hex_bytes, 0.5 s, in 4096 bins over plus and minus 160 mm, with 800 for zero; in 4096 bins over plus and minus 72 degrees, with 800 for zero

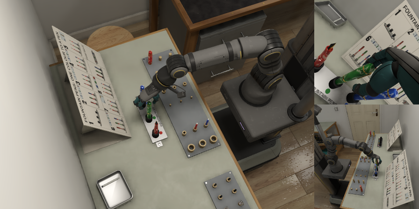R 2 1161 554, -1 100 1, -92 0 -38, 39, tips 13 13 104, 18 65 105, 3 65 105. Base. Camera 2148, 3 90 43, 100 -3 0

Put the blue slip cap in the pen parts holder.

6287F07FD7FF80F800838800800800800800800800800800800800800
